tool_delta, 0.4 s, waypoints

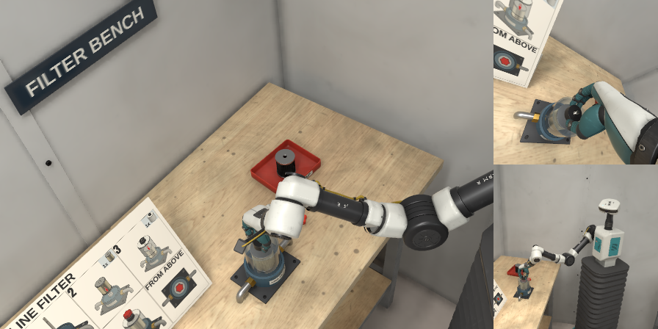R -101 1110 718, 0 100 0, -55 0 84, 27, tips 16 25 124, 24 66 125, 7 68 125, -10 43 56, -22 42 51. Base. Camera 1254, -9 75 65, 99 12 0

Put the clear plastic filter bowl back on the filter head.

R500499505500500500485t503534486i498482494m499482492r500500500l500500500
